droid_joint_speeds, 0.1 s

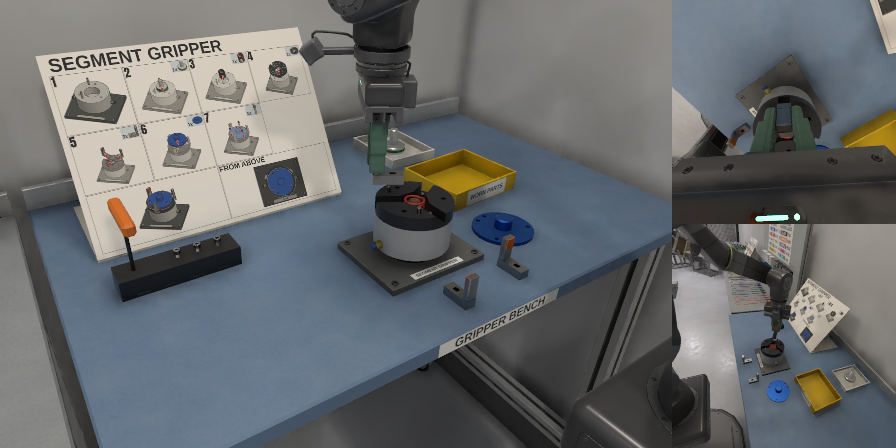R joints -28 28 87 0 66 -32, 502 157 155, 0 0 -100, 86 -51 0, 17. Torso joints 438. Base. Camera -38 579 459, 72 -48 -51, -55 -84 1

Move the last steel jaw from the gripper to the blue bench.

[-0.07, -0.07, 0.15, 0.00, -0.08, 0.07, 1.00, 0.000, 0.000, 0.000, 0.00]
